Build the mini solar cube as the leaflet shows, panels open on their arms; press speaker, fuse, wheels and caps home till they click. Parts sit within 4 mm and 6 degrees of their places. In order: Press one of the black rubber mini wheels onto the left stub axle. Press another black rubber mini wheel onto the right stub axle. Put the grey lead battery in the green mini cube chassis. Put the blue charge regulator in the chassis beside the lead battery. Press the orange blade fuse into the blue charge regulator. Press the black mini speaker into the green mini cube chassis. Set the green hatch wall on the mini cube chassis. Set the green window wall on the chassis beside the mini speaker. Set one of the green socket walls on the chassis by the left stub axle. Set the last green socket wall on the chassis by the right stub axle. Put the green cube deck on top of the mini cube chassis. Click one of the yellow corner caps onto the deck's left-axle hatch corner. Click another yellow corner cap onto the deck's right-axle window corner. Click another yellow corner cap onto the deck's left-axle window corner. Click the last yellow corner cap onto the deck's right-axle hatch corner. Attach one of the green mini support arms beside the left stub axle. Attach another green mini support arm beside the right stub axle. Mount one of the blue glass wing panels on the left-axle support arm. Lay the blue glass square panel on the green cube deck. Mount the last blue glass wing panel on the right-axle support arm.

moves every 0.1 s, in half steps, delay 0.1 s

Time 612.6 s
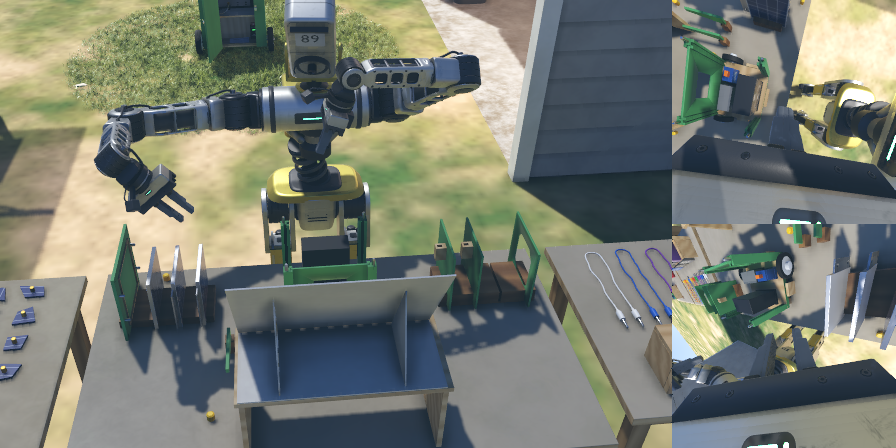C537 R409751593563576512425564485024e362726655 L486733634466594496489500599000e573691657

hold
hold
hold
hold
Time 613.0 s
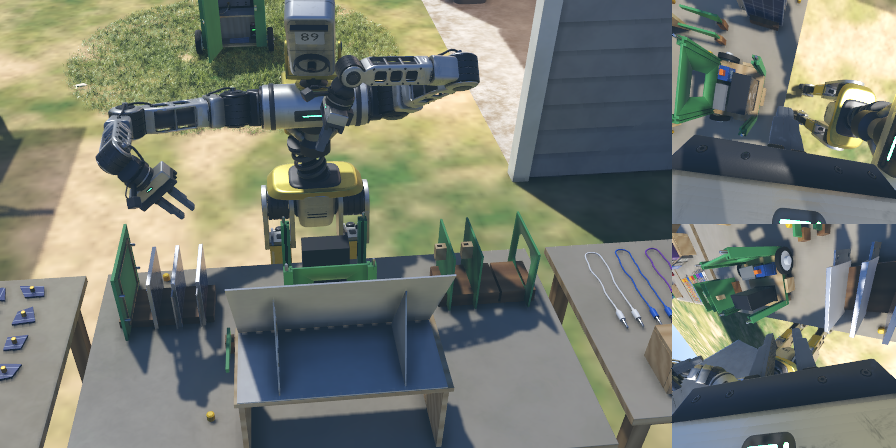C537 R409752594563577512425564485024e362726657 L486733636466594496489500599000e573691660

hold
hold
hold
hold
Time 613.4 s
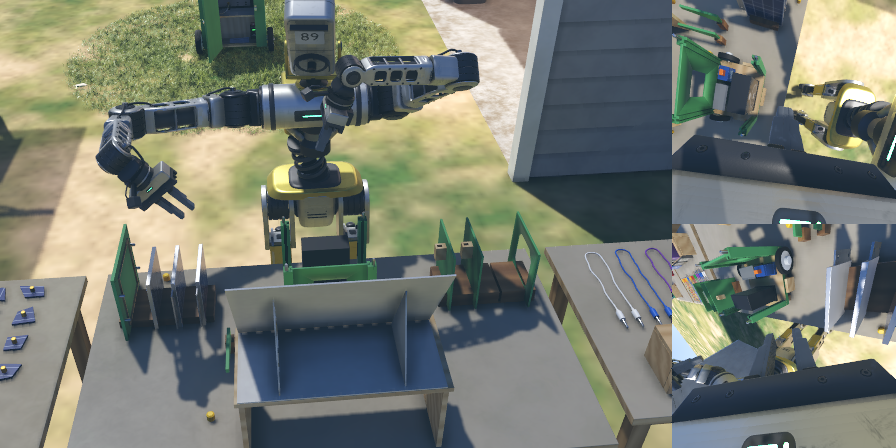C537 R409751595563576512425564485024e362726657 L486733636466594496489500599000e573691659

L504498420
L510498362500500500530
L520508458502494499500e504508495
L529512592501488497500e548484549
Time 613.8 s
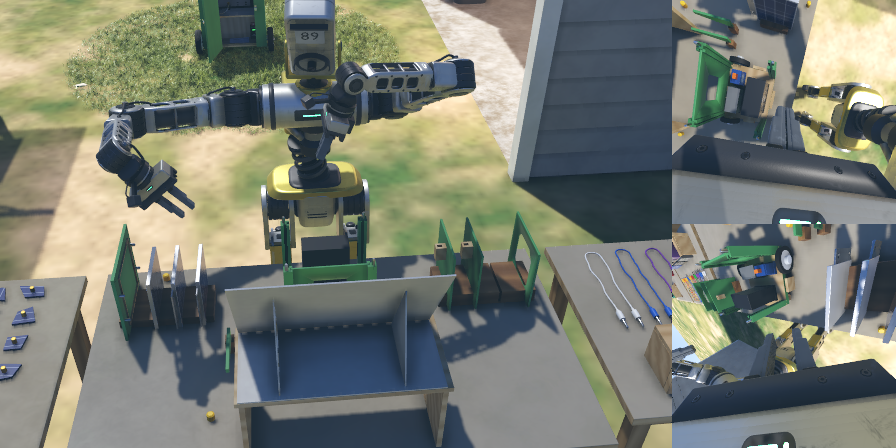C537 R409751595563577512425564485024e362726657 L487732622466594497489499599015e570695654

L554514604499480496500e566492561
L576524537502474496500e563512549
L596536488504470495500e568528546
L610542481505466494500e568536550
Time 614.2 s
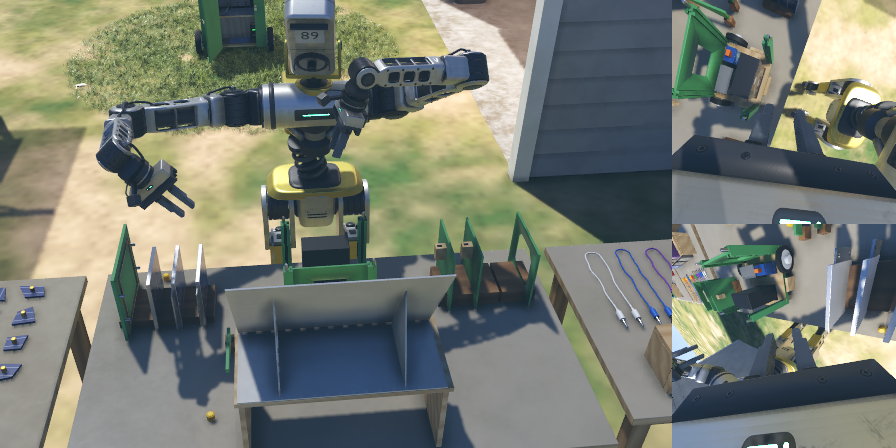C537 R409751595563576512425564485024e362726657 L498736635469595493475499597030e582694665

L615542487504464495500
L613540488501462494500
L615540487501462494500
L616538489501464494500
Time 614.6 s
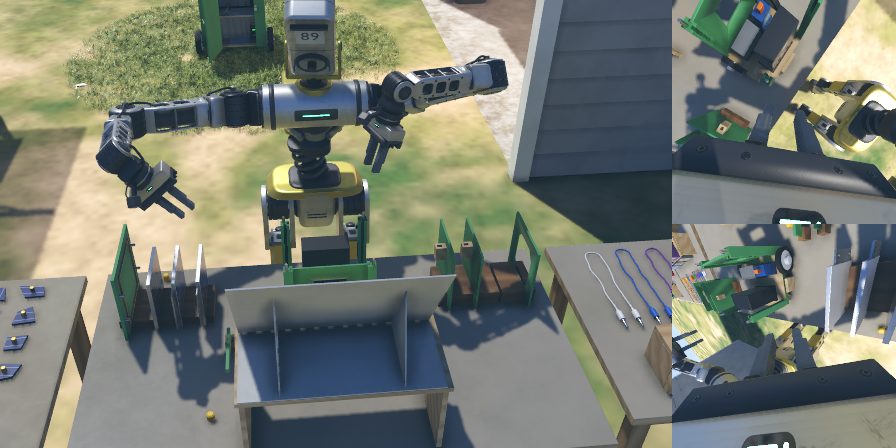C537 R409751595563576512425564485024e362726657 L522745632475596487450498587030e596703676

L617536488501464494500
L615538484501462494500e535550558
L615540484499462496500e528548559
L618538485498462497500
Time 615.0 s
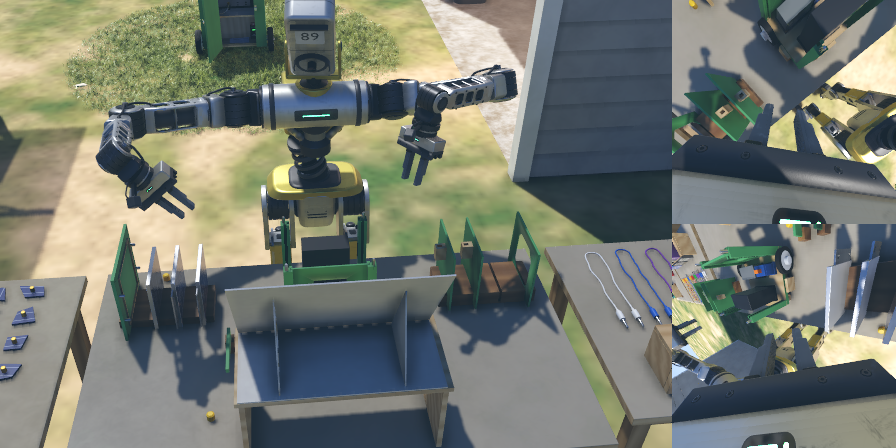C537 R409751595563576512425564485024e362726657 L547754629482597482428499570030e606716690

L619536487498462497500
L618536485497462499500
L616536486497462499500
L616534486496462498500
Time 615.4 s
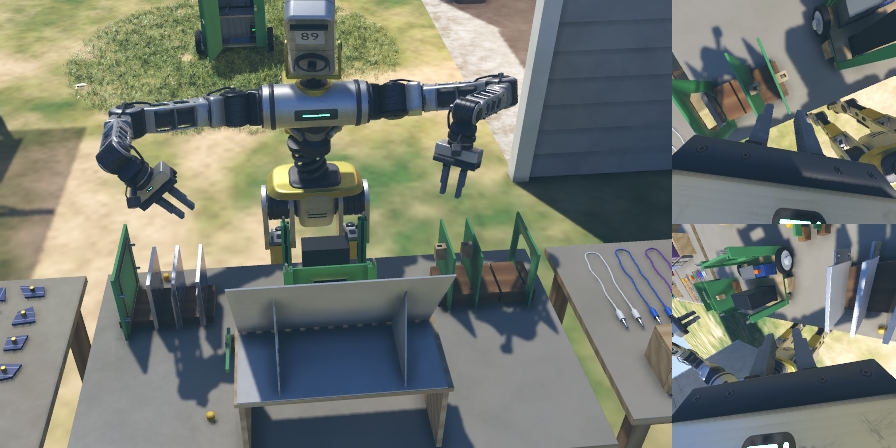C537 R409751595563576512425564485024e362726657 L572762626488596476412501547030e610727701

L616534486496462498500
L618534485494462499500
L612536484493464500500
L605536484493466500500
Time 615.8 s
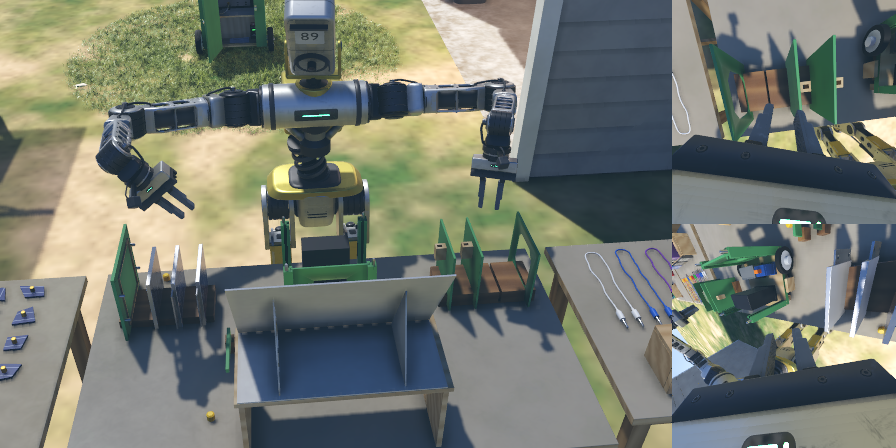C537 R409751595563576512425564485024e362726657 L594769624495596472403501523030e611734708

L590530487494472499500
L573522489496478501500
L550514492496484501500
L530508494497490499500
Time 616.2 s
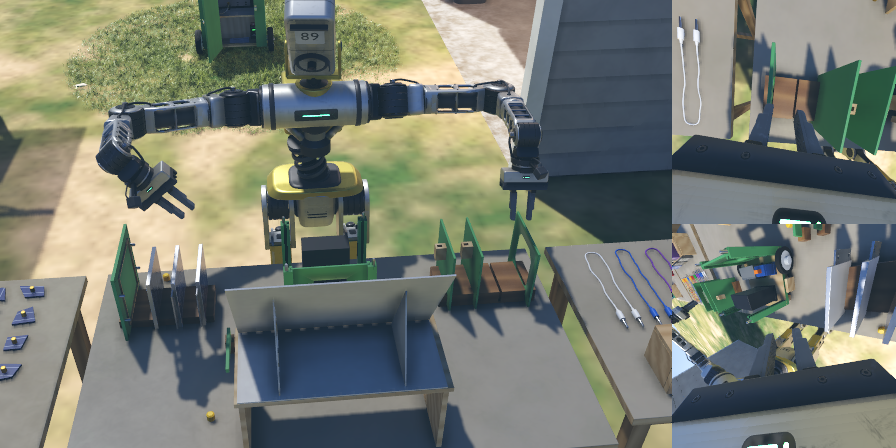C537 R409751595563576512425564485024e362726657 L615776621501595468400501500030e611735710

L515504497497494499500
L507502495
L503500498
hold
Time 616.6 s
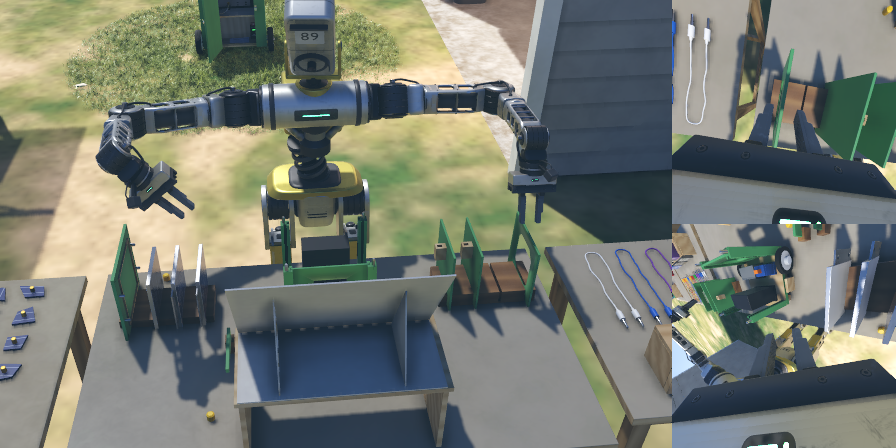C537 R409751595563576512425564485024e362726657 L621778620503594466400500493030e611735710

hold
hold
L502520499500496500500
L502540496501492502500
L502552496
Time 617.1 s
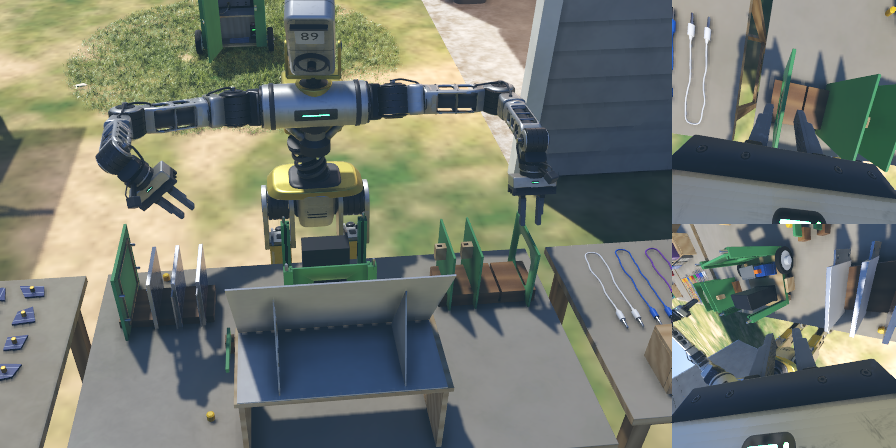C537 R409751595563576512425564485024e362726657 L622781620503594466400500491030e611735710

L499552496
L499544496
L499532496
L499516498
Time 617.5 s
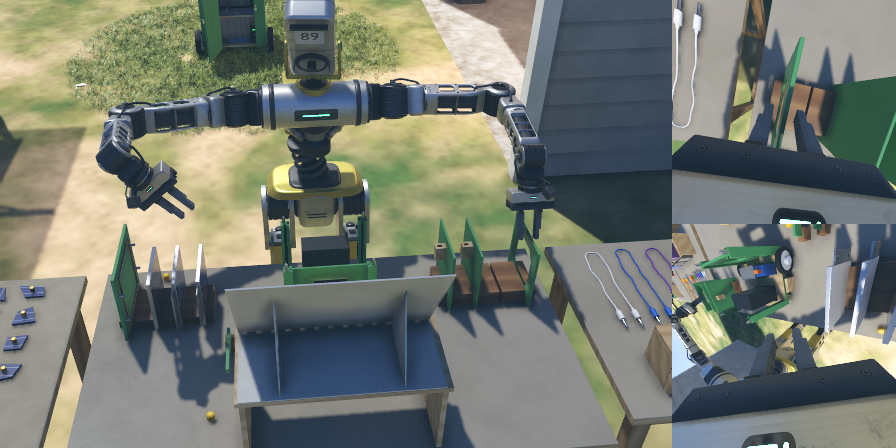C537 R409751595563577512425564485024e362726657 L622790619503594466401500490030e611736709

L500504500
hold
L500500500500500500470
L500500500
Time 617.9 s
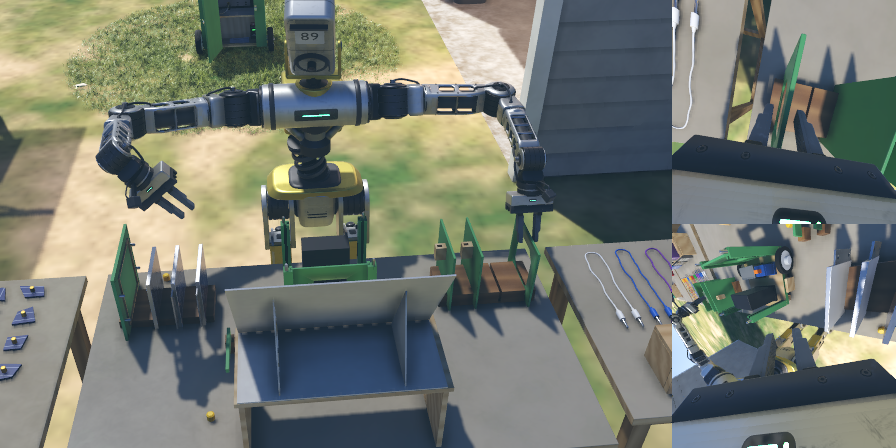C537 R409751595563576512425564485024e362726657 L622792619503594466401500490028e611736709

hold
hold
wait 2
L500476500
L497450499
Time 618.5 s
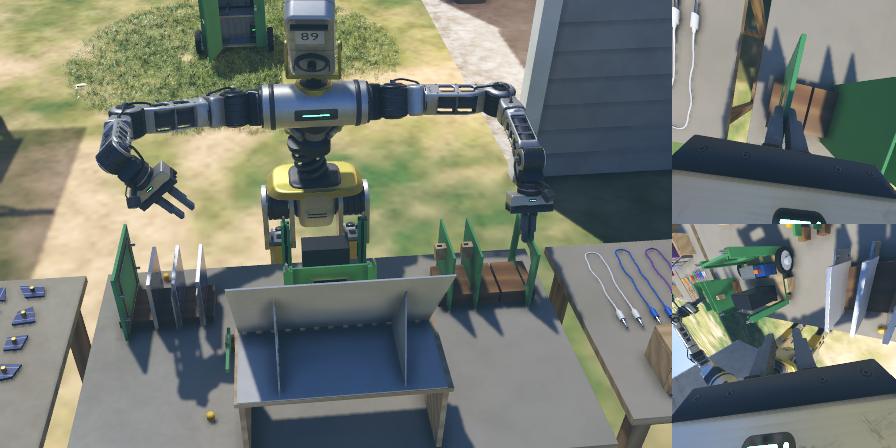C537 R409751595563576512425564485024e362726657 L622792619503594467401500490006e611736709

L494428499
L489414498500504500500
L476398497503510501500
L467388498504514499500
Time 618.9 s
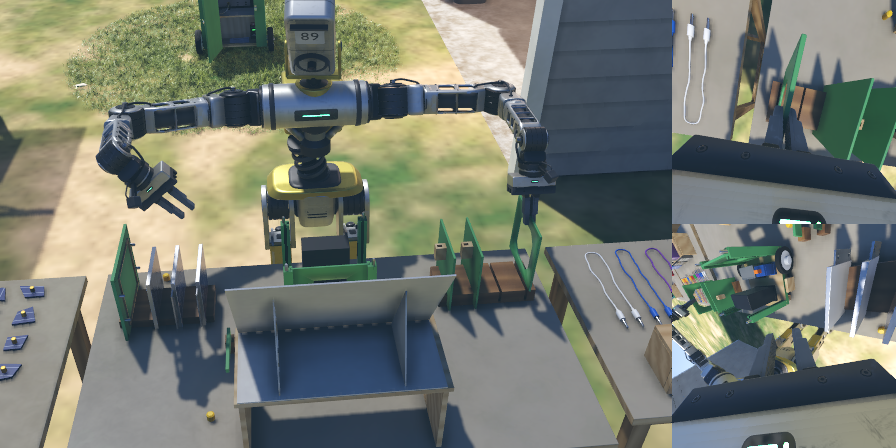C537 R409751595563576512425564485024e362726657 L620775619503594466400500492006e611735708

L454386497503518498500
L445388494503520498500
L435396496504522499500e492454464
L427404499504524499500
